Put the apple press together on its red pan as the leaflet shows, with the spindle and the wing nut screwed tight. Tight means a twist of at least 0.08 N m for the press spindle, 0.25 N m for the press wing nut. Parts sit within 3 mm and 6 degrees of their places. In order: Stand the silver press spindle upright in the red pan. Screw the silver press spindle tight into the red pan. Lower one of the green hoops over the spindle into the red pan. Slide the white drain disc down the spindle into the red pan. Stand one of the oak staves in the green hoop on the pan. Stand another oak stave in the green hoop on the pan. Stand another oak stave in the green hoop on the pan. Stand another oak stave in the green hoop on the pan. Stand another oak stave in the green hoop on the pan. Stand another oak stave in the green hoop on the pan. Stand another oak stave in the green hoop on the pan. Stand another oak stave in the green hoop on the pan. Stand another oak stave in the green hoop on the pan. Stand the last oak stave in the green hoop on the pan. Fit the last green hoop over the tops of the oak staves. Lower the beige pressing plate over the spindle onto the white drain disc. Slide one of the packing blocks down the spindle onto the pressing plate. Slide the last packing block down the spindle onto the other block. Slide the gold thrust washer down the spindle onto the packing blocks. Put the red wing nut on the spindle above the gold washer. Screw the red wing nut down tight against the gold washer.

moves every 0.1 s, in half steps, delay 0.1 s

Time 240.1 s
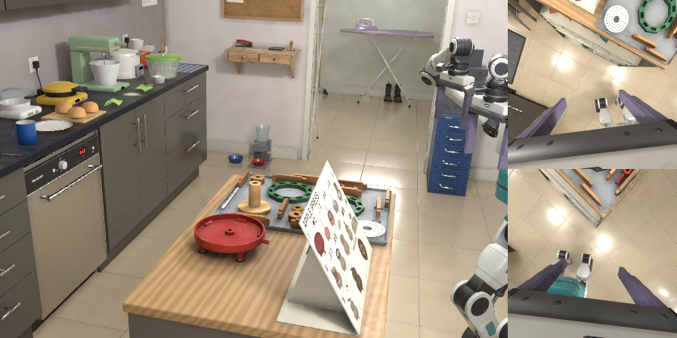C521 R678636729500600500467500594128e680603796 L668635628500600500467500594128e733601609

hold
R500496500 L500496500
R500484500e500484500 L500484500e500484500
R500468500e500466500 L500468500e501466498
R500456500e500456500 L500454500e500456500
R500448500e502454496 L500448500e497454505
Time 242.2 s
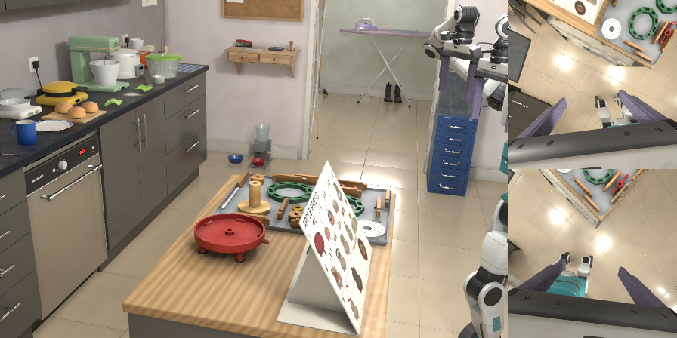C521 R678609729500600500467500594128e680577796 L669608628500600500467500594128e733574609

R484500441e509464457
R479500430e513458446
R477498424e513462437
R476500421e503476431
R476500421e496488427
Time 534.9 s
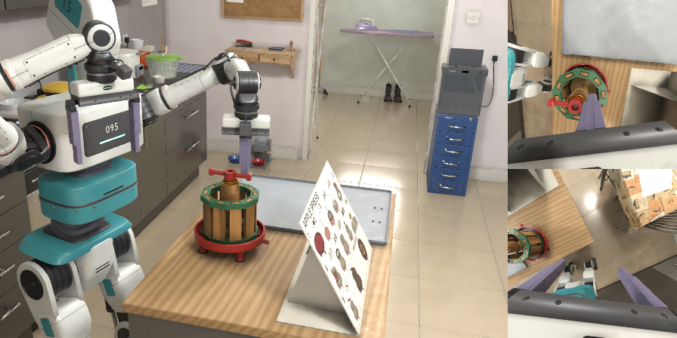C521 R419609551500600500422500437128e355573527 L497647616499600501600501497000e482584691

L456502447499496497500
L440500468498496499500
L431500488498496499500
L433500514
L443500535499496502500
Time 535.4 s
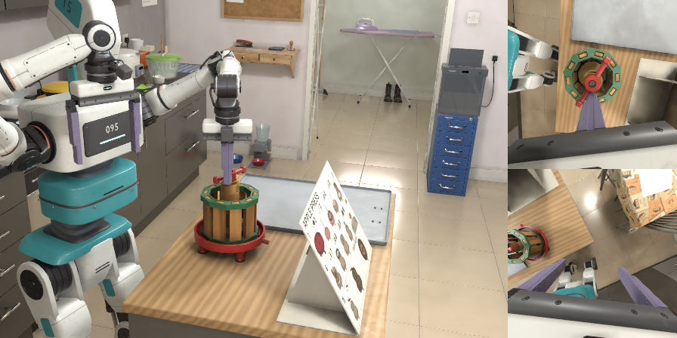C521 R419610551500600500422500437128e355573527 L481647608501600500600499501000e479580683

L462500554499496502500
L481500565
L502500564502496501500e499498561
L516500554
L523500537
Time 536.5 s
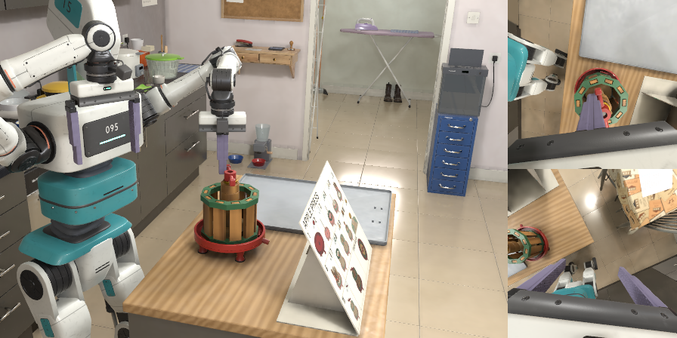C521 R419610551500600500422500437128e355573527 L481647626500600500600500505000e480581701

L501472503
L499462502500500500500
L501466498500498500540
L509478487501494498540
L517492473501488498540
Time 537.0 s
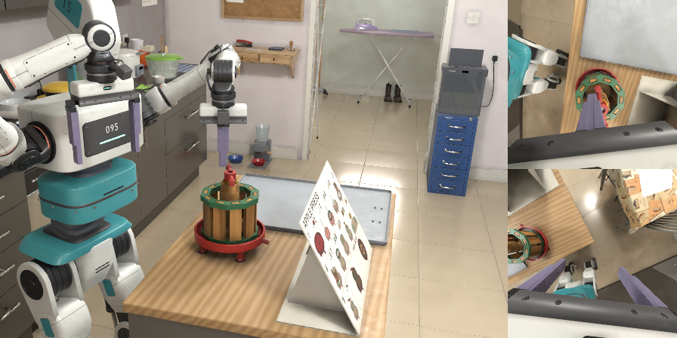C521 R419609552500600500422500437128e355573527 L481640625500600500600500506000e479579701

L520500467502484501540
L520500467500484500540
L516500475498486499525
L511500483498486499500
L505504491
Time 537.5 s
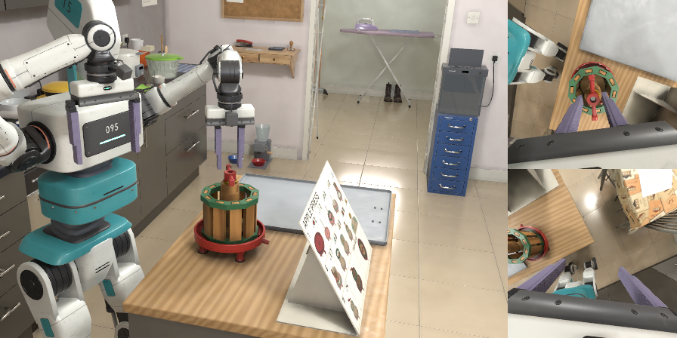C521 R419609551500600500422500437128e355573527 L486640618500600500598500519046e479578693

L502508496500498500500
L500514500e500498500
L500520500
L500522500
L500520500500500500460
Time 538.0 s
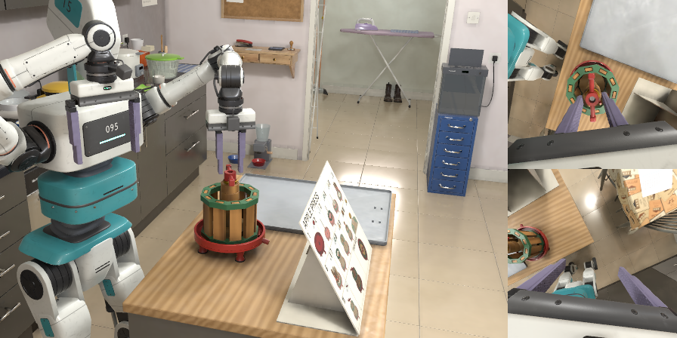C521 R419609551500600500422500437128e355573527 L486644617500600500598500522046e479578692

L500512500500500500460
L500506500500500500460
hold
L500500500500500500460
L502498501500498500490
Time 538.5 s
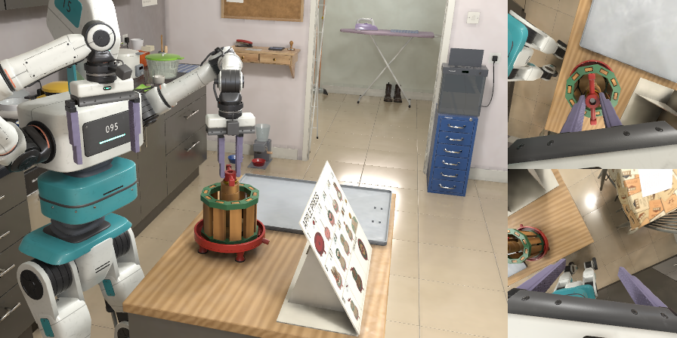C521 R419609551500600500422500437128e355573527 L486646617500600500598500522033e480579692

L502498501500502500490
L502500501500516500490
L502500501500532500500
L502498501500538500500
L502498501500536500500
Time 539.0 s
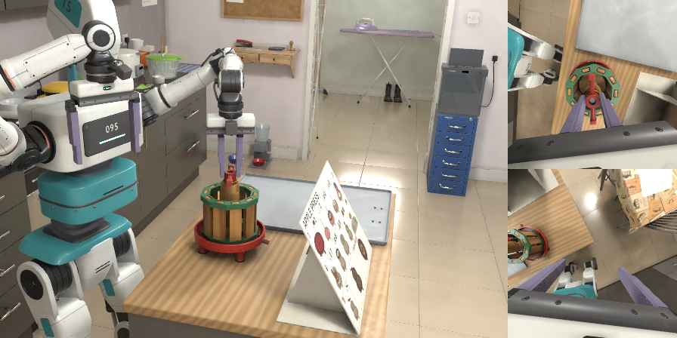C521 R419609551500600500422500437128e355573527 L486646617500600500600500506033e480580692

L502498501500524500500
hold
hold
L500498500500524500500
L500498500500548500500
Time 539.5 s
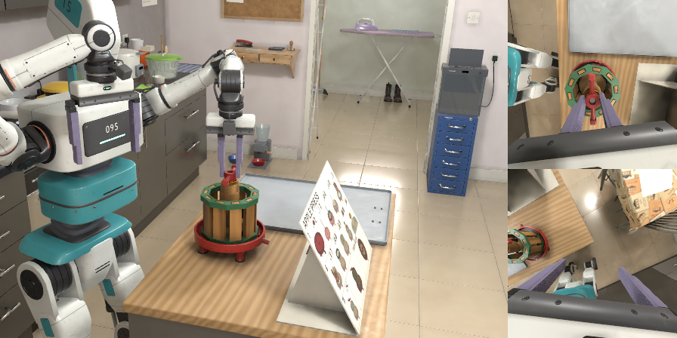C521 R419609551500600500422500437128e355573527 L486646617500600500599500490033e481582692

L500498500500556500500e503504499
L500498500500556500500
L499498502500558500500
L499498502500558500500
L499498502500558500500
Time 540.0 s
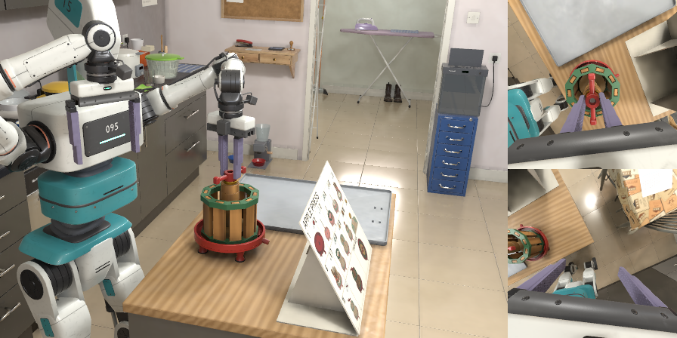C521 R419610551500600500422500437128e355573527 L487646617500600500580500441033e482584692

L499498502500560500500
L497498501500560500500
L497498501500560500500e501504498
L495500502502560501500
L495500502502558501500
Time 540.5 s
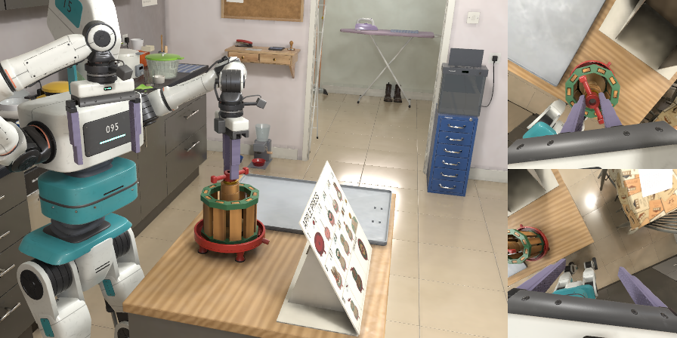C521 R419610551500600500422500437128e355573527 L487646617500600500537500407032e484587692

L496500503502558501490
L496500503500558500490
L495500504500560500490
L497500505500558500500
L497500505502546501500
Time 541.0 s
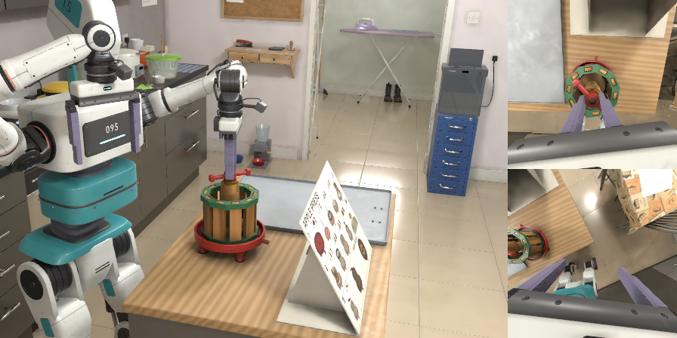C521 R419610551500600500422500437128e355573527 L487646617501600499485499401033e485590692

L499500506502530501500
L500500504502524501500e498496499
L500500504502524501500
L500500504501524498500
L500500504501522498500
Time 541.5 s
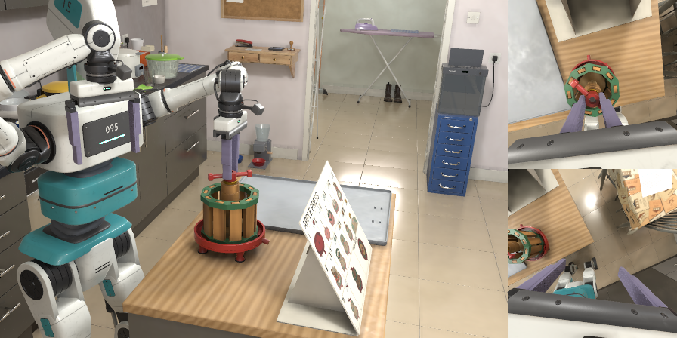C521 R419610551500600500422500437128e355573527 L486646617500600500462500408033e485590691

L500500504500516500500
L499500502500494500500
hold
hold
L502500501
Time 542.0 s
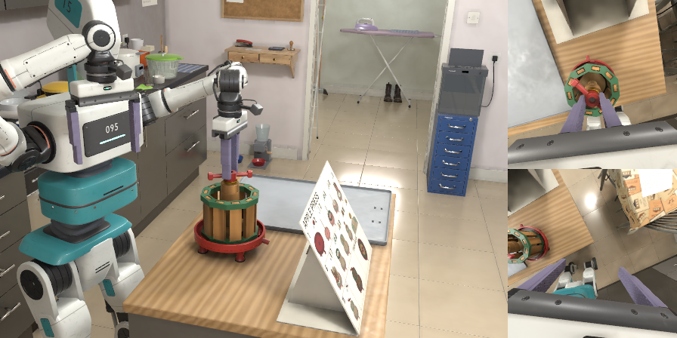C521 R419609551500600500422500437128e355573527 L486646617500600500459500409033e485591691

hold
L502500501500498500523
hold
hold
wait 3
L498490499
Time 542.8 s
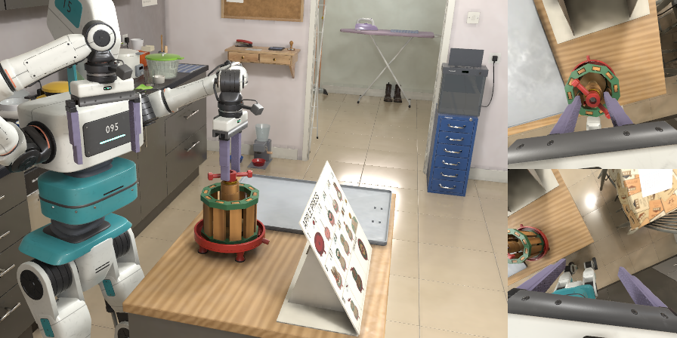C521 R419609551500600500422500437128e355573527 L487646617500600500460500408056e485591691

L500470500
L500452504500500500514
L500440513
L498444538
L499464570
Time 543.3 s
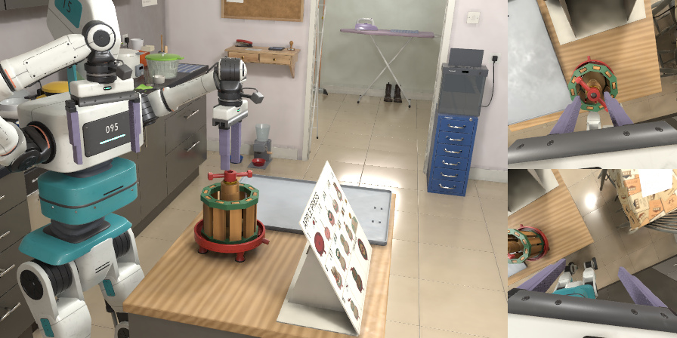C521 R419610551500600500422500437128e355573527 L487636618501600500460500408066e484587691

L501478591e488490586
L500482598e479488593
L498484597e480500587
L498486592e483510579
L500488577e478502566
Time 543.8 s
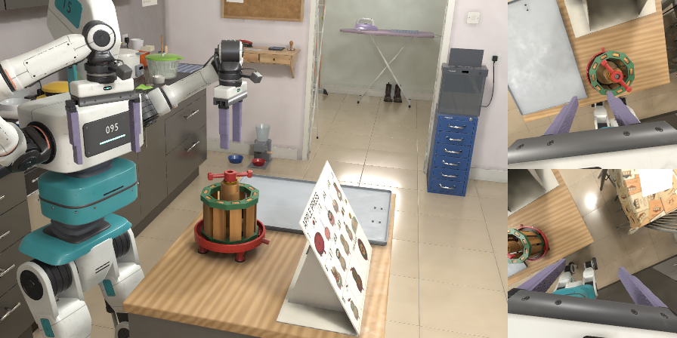C521 R419609551500600500422500437128e355573527 L486629641501600499460499408070e480586713

L499490556e479498548
L499494536e488500527
hold
hold
hold
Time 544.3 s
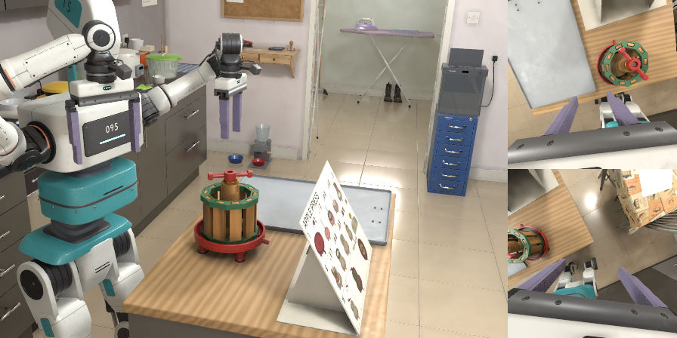C521 R419609551500600500422500437128e355573527 L486627654501600499460499408070e476586724

L500500500
hold
hold
hold
hold
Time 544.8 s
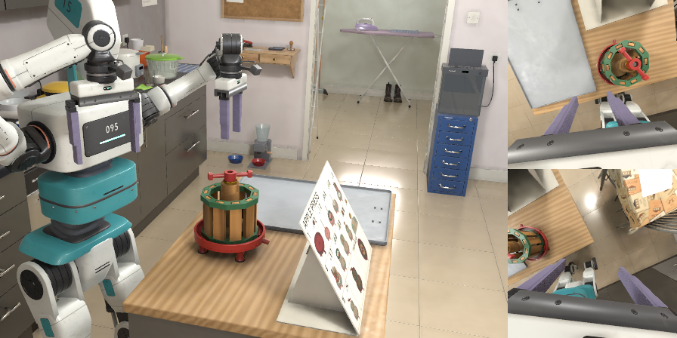C521 R419609551500600500422500437128e355573527 L486627654500600500460500408070e476586724

hold
hold
hold
hold
hold
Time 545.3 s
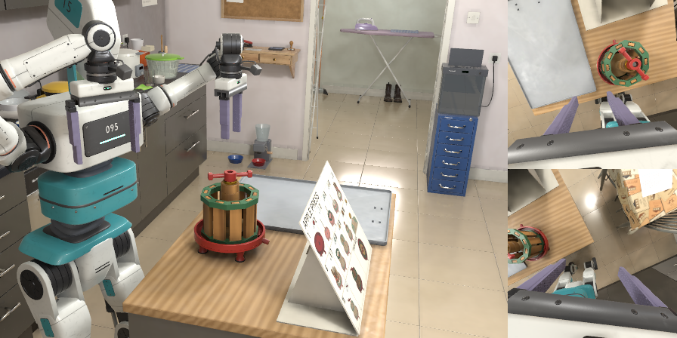C521 R419609551500600500422500437128e355573527 L486627654500600500460500408070e476586724

done
